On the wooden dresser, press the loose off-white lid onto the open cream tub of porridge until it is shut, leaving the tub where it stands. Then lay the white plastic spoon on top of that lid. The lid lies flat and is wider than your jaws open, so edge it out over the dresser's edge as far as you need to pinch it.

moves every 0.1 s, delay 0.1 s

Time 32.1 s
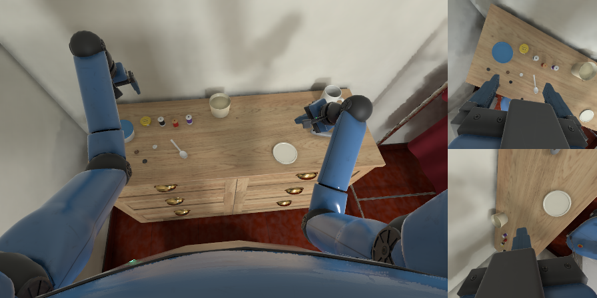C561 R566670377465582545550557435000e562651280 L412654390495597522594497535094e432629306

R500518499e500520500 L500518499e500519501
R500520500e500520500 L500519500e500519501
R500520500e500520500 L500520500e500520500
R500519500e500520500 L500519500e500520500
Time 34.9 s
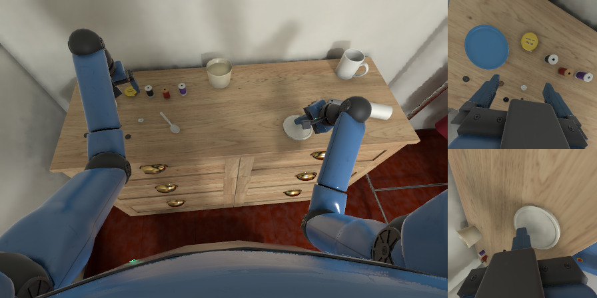C561 R566671377465582545550557435000e562651280 L412652390495597522594497535094e431628307

R501507496504500503500 L500500499
R501503490506500504500
R502502483506500505500
R502502479506500506500
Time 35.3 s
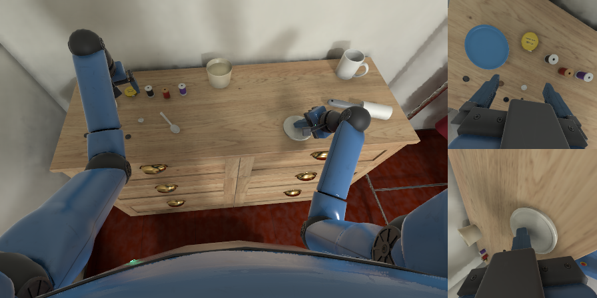C561 R566674375462577551547564439000e561653274 L412652390495597522594497535094e432629307

R502502478507500506500
R502502477506500505500
R502502477506500505500
R502502478507499505500
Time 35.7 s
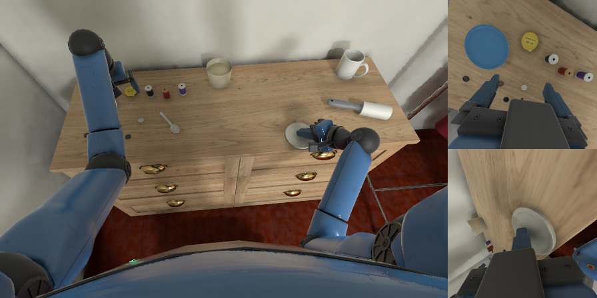C561 R568674366455568559541574446000e558655263 L412652390495597522594497535094e431629307

R502502480507499506500
R502501485509500507500
R502499490511500509500
R505495491513499510500
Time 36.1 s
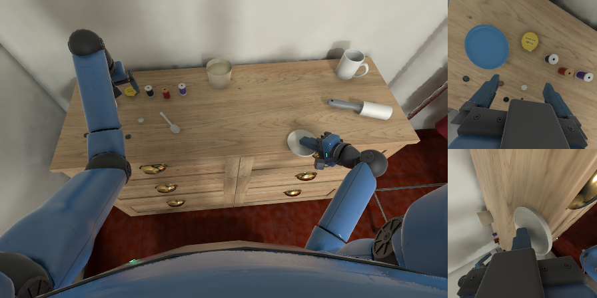C561 R569674358449554567533584457000e553655254 L412652390495597522594497535094e431629307

R510491487515500511500
R517494478515500511500
R523500472514500511530
R520507475514500511500
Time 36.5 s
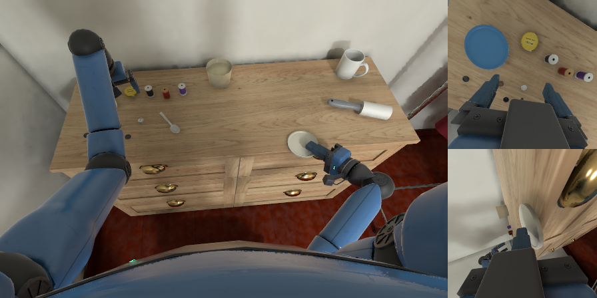C561 R573671351442530576518596477000e550655251 L412652390495597522594497535094e431628306

R514512482514500511500
R507513491511499509500
R502510498508500506500
R499505500
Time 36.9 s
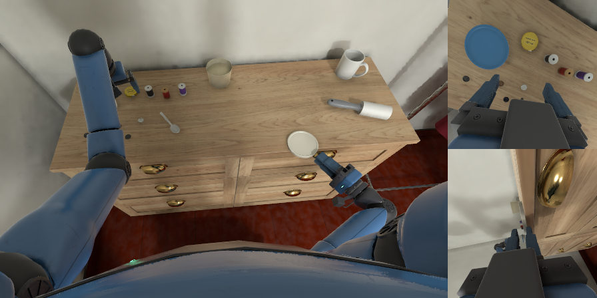C561 R580675343439504579502600497024e551655253 L412652390495597522594497535094e431628307

R499502500
hold
hold
R499500502
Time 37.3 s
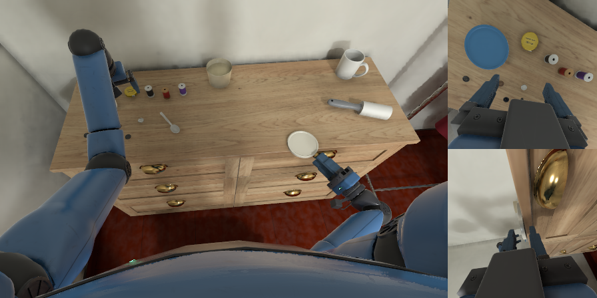C561 R580677343439500579500600500030e552655254 L412652390495597522594497535094e432629307

R497500504
R494499506
R493499507
R494499506
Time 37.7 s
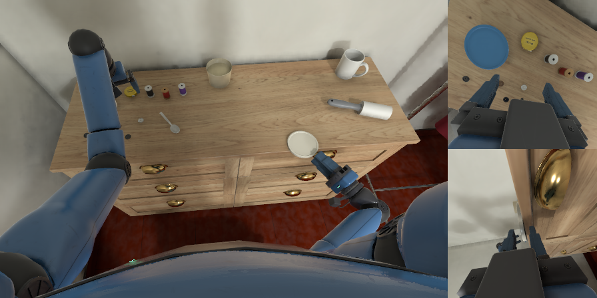C561 R578677345439500579500600500030e551655253 L412652390495597522594497535094e431629306

R496499505
hold
R500500500
R500500500500500500470
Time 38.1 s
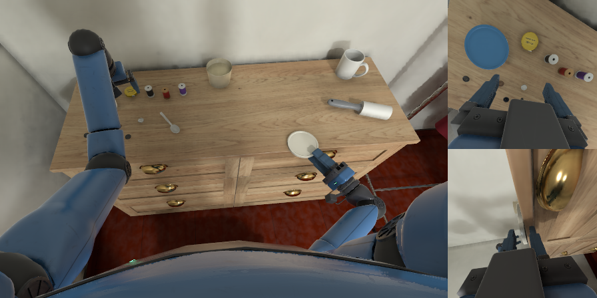C561 R577676347439500579500600500030e551655253 L412652390495597522594497535094e431629307

hold
hold
hold
hold
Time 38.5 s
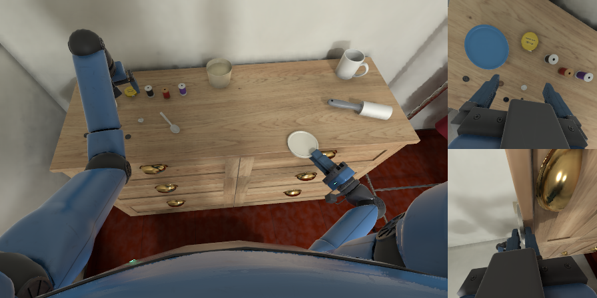C561 R577677347439500579500600500009e551655253 L412652390495597522594497535094e431629307

hold
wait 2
R500496499
R499490500
R497482503
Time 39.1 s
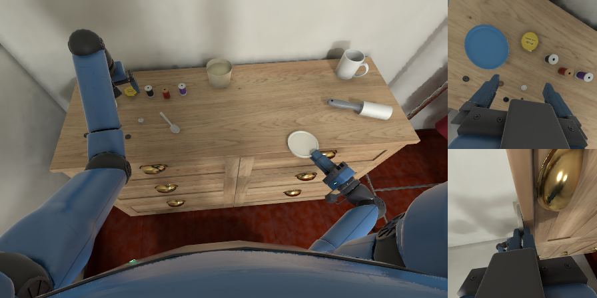C561 R577676347439500579500600500009e551655253 L412652390495597522594497535094e431629306

R494475507501499500500
R487471514
R481469520
R476470525500499500500
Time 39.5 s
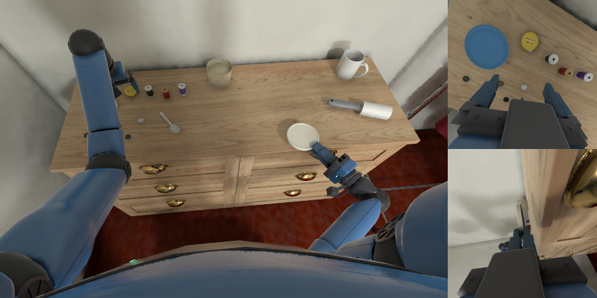C561 R573666351438500579500600500009e550655252 L412652390495597522594497535094e431629307

R474474528
R471481531
R469489533500499501500
R468495534
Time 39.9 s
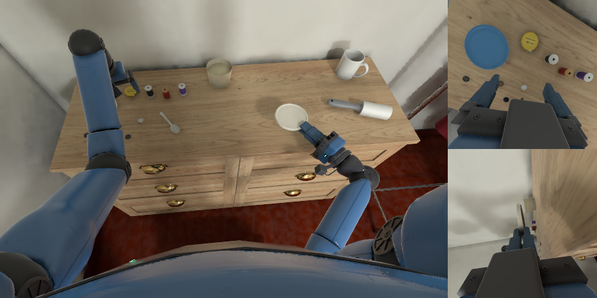C561 R561655363437500578500600500009e552655252 L412652390495597522594497535094e431629307

R467499535500499500500
R466501536
R466501537
R467501536500499500500
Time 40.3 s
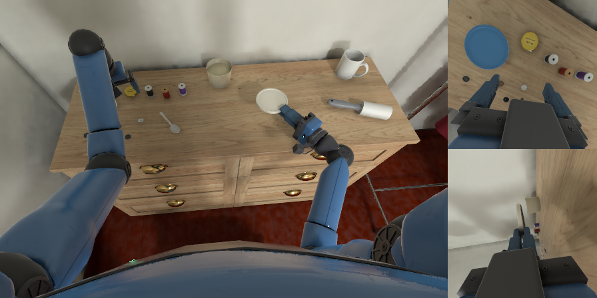C561 R546653379436500577500600500009e555655259 L412652390495597522594497535094e431629307

R467501536
R466501536
R466501536500499499500
R466501537
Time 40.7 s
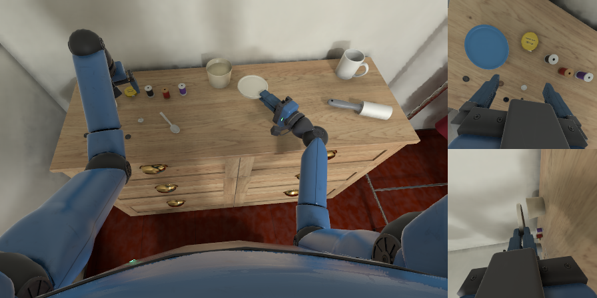C561 R531653395435499576499600500009e556654271 L412652390495597522594497535094e431629306

R466501537
R467501536500499500500
R468501535
R471501532
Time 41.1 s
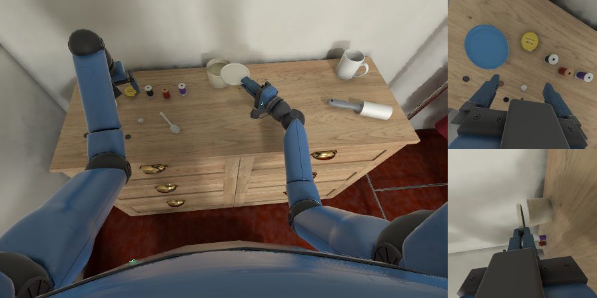C561 R515653411434499575500600501009e554649287 L412652390495597522594497535094e431629306

R476501526499499499500
R484501517
R492501509
hold
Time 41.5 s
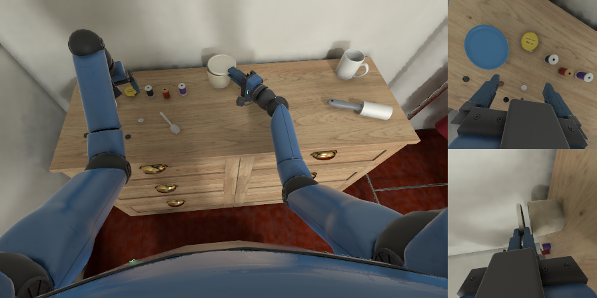C561 R505654422433500574500600500009e550643299 L412652390495597522594497535094e432629306

R500499501
hold
hold
R500502500
